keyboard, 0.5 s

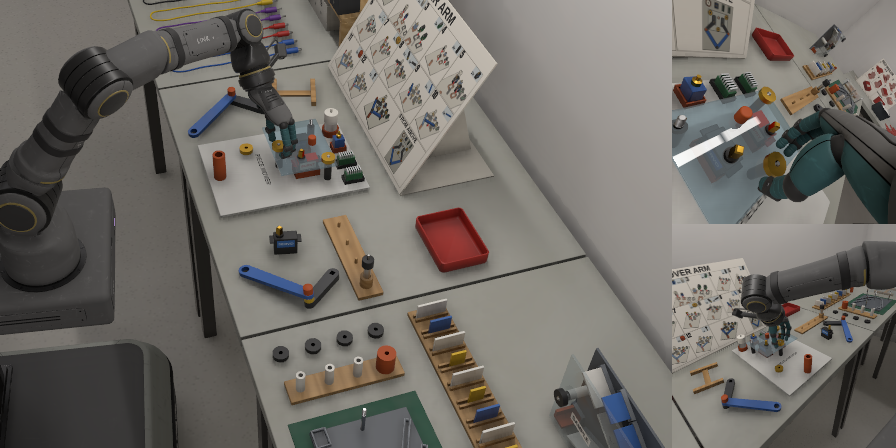R -63 1070 1275, 0 100 0, 56 0 -83, 37, tips 12 14 104, 17 64 106, 3 63 105. Camera 1134, 3 71 71, 100 -4 0

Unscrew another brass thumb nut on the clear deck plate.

> x12 thumb 1 6 0 index 0 -6 0 middle 0 -5 0
